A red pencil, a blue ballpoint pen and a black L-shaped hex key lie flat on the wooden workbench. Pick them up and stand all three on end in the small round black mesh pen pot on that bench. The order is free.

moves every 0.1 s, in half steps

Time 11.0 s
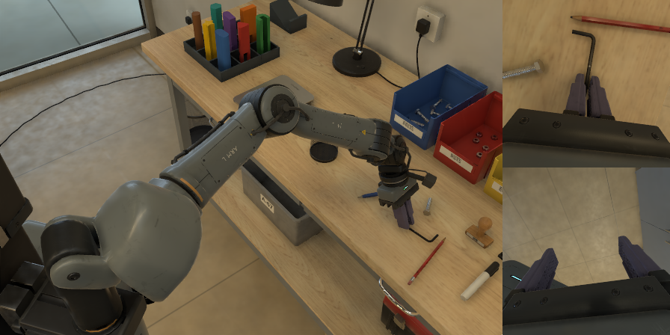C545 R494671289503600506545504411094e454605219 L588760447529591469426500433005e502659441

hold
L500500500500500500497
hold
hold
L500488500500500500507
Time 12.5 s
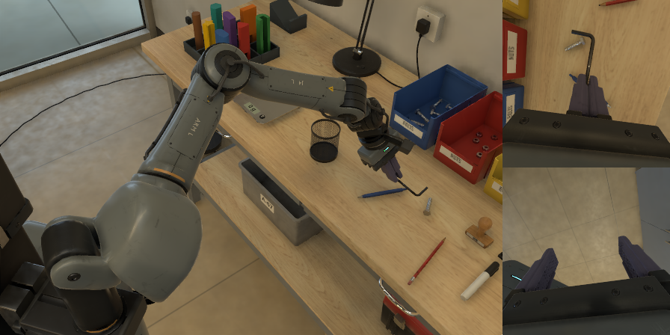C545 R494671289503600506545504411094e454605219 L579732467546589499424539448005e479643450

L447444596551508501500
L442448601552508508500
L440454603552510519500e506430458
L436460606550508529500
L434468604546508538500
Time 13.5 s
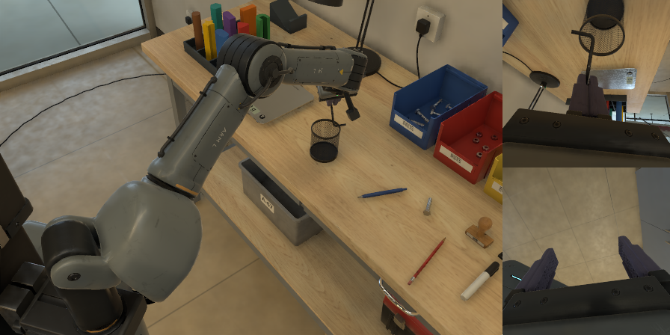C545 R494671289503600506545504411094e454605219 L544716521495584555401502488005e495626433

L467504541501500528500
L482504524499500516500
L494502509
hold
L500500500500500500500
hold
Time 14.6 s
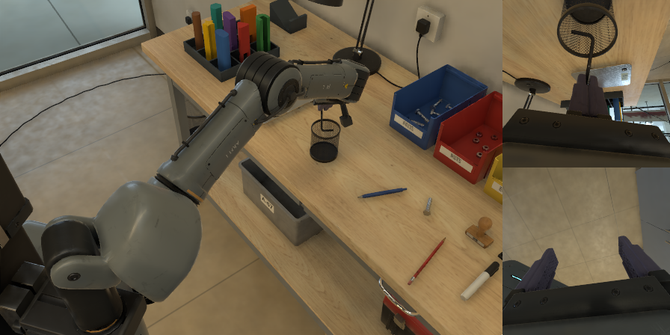C545 R494671289503600506545504411094e454605219 L540726525486583555401492488005e502637433

L504574479
L504570479
L505558483
L504542487
L502528491
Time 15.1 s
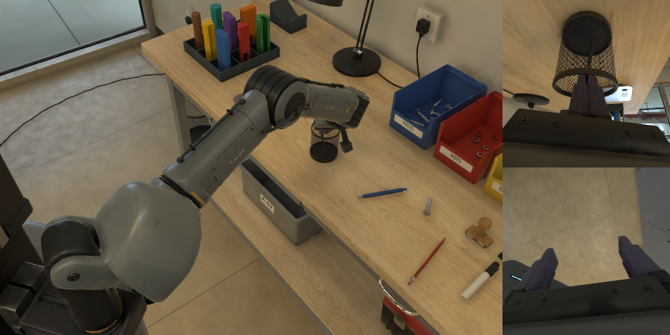C545 R494671289503600506545504411094e454605219 L541742520486583555401492488005e505644434

L501516496
hold
hold
L500500500500500500514
L500500500500500500508
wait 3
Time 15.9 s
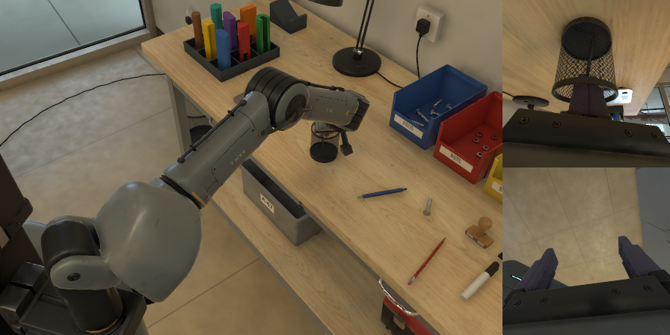C545 R494671289503600506545504411094e454605219 L541743520487583555401492488005e505645434

hold
hold
hold
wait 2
L501486496
L506470487500498498500
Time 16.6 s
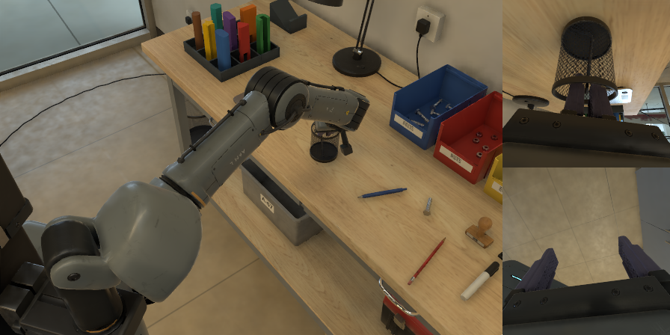C545 R494671289503600506545504411094e454605219 L541742519487583555401492488013e505644434

L518452466502492487500
L527440448501484475508
L534448441500472455500
L536464440495460440519
L537478436488454435500
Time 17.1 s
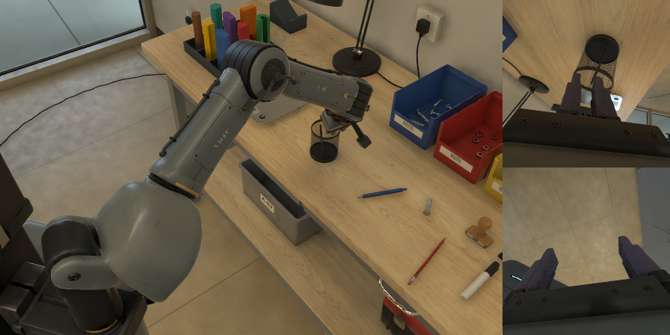C545 R494671289503600506545504411094e454606219 L549729506503585553408524468027e494628435

L542486433480452435515
L544494431472450438500
L542504429465450444500
L542516429460448451500
L540528431453448456500
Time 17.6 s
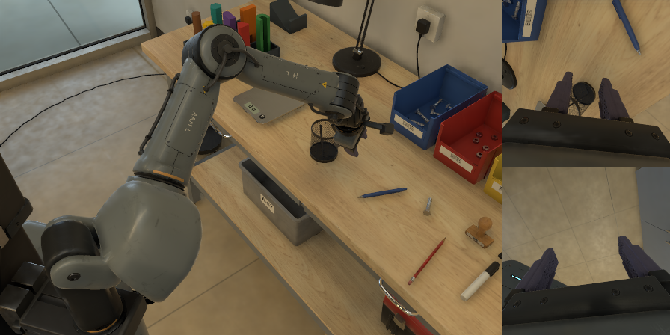C545 R494671289503600506545504411094e454606219 L561729487530588537458547423042e477630445

L535542438448446463500
L528554446447446469500
L521558459451450479500
L513554473455458486500
L506542487468470492500
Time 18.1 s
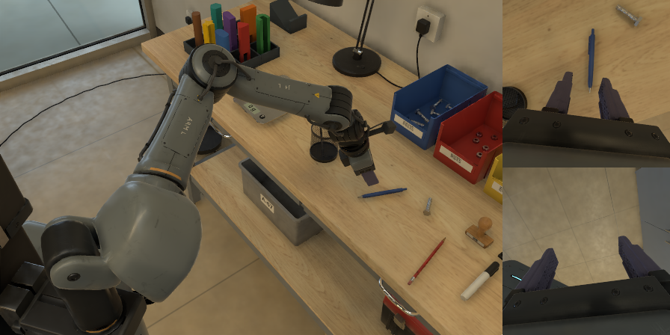C545 R494671289503600506545504411094e454605219 L568743474541591513511509401042e473646454

L501526496481482497500
L502512500492492500500
hold
hold
L498500500500500500500
hold
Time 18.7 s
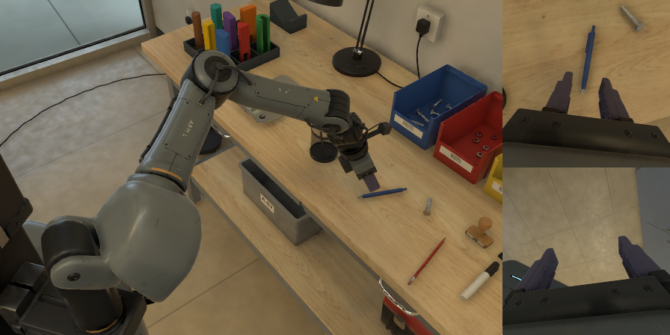C545 R494671289503600506545504411094e454605219 L568746473541591508519500402042e473649454

L500502500500500500494
L498516498500498500500
L494534499500498500486
L494550499500498500500
L496556499
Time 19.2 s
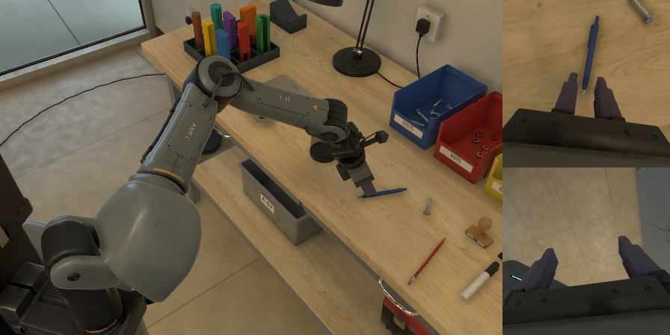C545 R494671289503600506545504411094e454605219 L567755473541591509521500402028e474652455

L498544498500498500500
L500528500
hold
L498504500
hold
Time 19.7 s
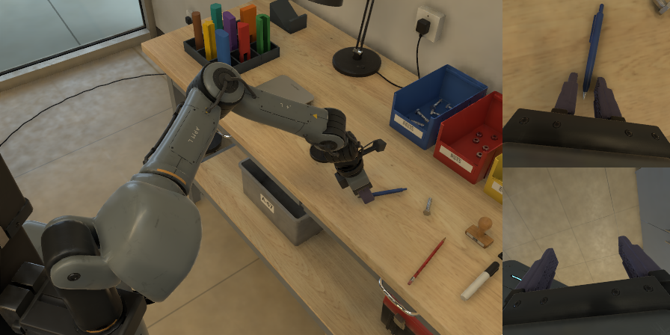C545 R494671289503600506545504411094e454605219 L567760473541591509521500402028e475656455

L500500500500500500481
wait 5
L500500500500500500497
hold
hold
hold
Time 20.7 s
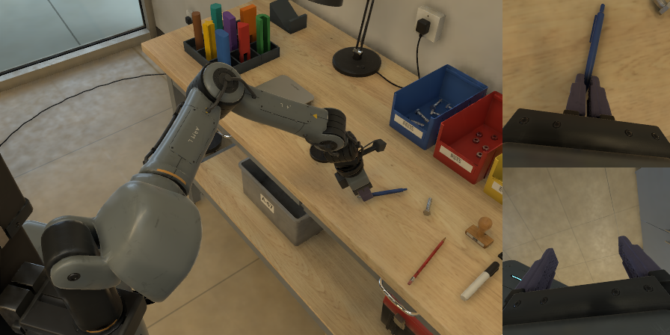C545 R494671289503600506545504411094e454605219 L567760473541591509521500402010e475656455

L500488500
L498472502502502500500
L498446509510512498500
L495426517520522498500
L491410530537536501500
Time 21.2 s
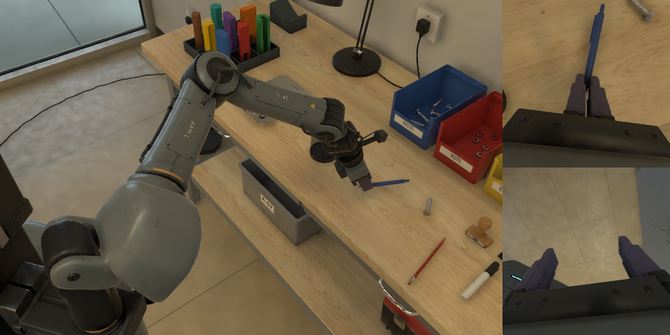C545 R494671289503600506545504411094e454605219 L566749475542590513513508401010e473647454

L487406539550548507500
L485408548555552512500
L480414557558550518500
L475420564557546524500
L472426566557544530500
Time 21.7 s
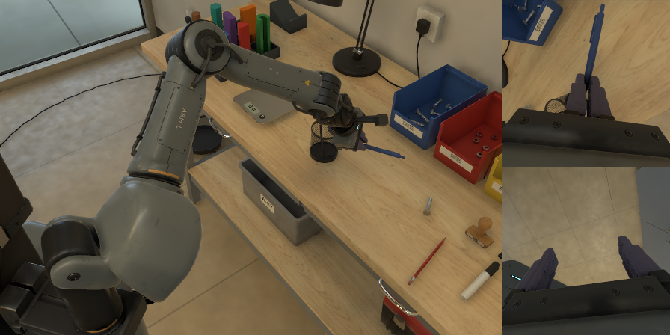C545 R494671289503600506545504411094e454605219 L561725489542582538465553423010e471626445

L471434573554542537500
L467442575551538543500
L464448580548536550500
L463456582545534555500
L463466582541532557500
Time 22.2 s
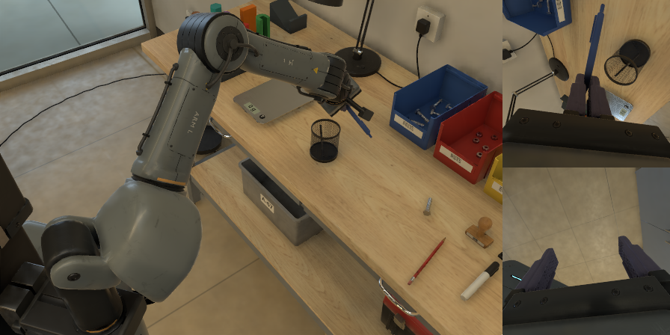C545 R494671289503600506545504411094e454605219 L551709510527574562420553472010e481615433

L462474580535528558500
L465484572529524556500
L472492558521518549500
L479498541513510534500
L486502525506506521500
